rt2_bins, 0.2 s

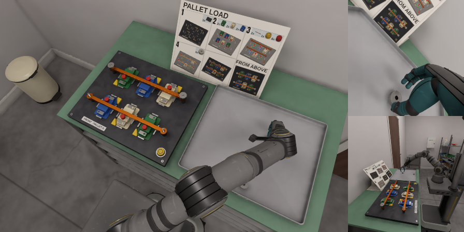R 579 -253 51, 0 0 -100, 100 0 0, 40, tips 12 13 105, 20 65 105, 5 65 105. Base. Camera 162 -129 869, 36 26 -90, 47 -88 -7

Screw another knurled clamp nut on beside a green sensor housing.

0 128 128 128 128 128 128 129 128 128 128 128 128 128 128 128 128 128 119 128
